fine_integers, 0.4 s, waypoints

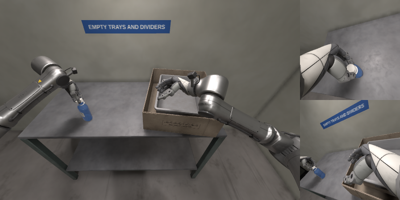R 589 -49 262, 2 82 -57, 100 -3 0, 54, tips 13 16 134, 25 86 135, 6 85 135, -11 86 131. L 661 396 159, -19 -25 -95, -86 -42 28, 26, tips 15 -26 134, 26 -66 135, 6 -71 135, -11 -63 131. Camera 140 0 604, 75 -1 -66, -1 -100 0
58916,-4949,26167,-16620,-16154,-8709,5359,1286,1571,13404,2491,8563,13533,622,8537,13516,-1128,8632,13122,66114,39612,15929,24114,-14714,-412,2650,1455,-2598,13382,2603,-6636,13529,612,-7099,13543,-1134,-6262,13137

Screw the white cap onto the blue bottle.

58850,-4939,26188,-16621,-16156,-8711,5401,1274,1600,13401,2480,8553,13541,611,8556,13520,-1129,8616,13120,65910,39213,15729,26523,-16157,-115,1142,1656,-6298,12076,2202,-4434,12630,624,-5590,12986,-1138,-6349,13141
